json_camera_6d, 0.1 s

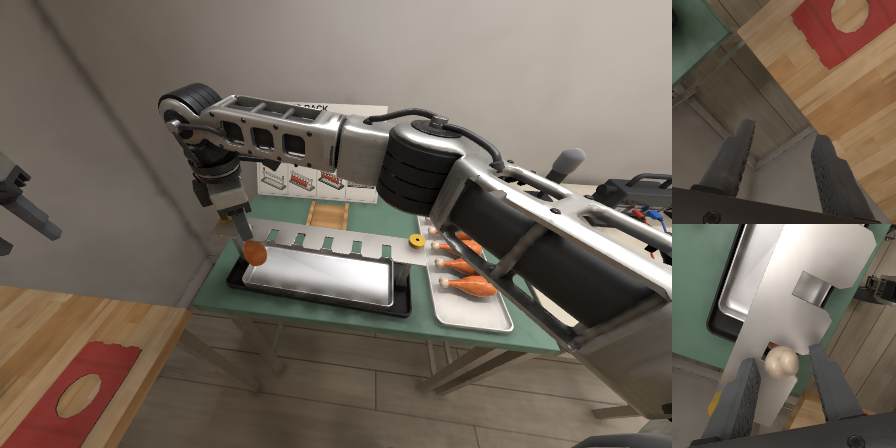R -182 4 440, 0 70 72, 47 64 -61, 40. L -459 21 331, 0 70 72, -85 38 -37, 45. Base. Head -4 46. Camera 504, 0 -70 -72
{"right": {"position": [-0.182, 0.004, 0.440], "rotation": [0.884, -0.333, 0.329, 0.468, 0.636, -0.613], "gripper": 0.040}, "left": {"position": [-0.459, 0.021, 0.331], "rotation": [0.525, 0.609, -0.594, -0.851, 0.378, -0.365], "gripper": 0.045}, "base": [0.000, 0.000, 0.000], "head": [-0.070, 0.801]}

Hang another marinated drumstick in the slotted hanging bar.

{"right": {"position": [-0.153, -0.012, 0.420], "rotation": [0.899, -0.311, 0.307, 0.437, 0.647, -0.624], "gripper": 0.040}, "left": {"position": [-0.458, 0.021, 0.331], "rotation": [0.525, 0.609, -0.594, -0.851, 0.377, -0.365], "gripper": 0.045}, "base": [0.000, 0.000, 0.000], "head": [-0.068, 0.798]}
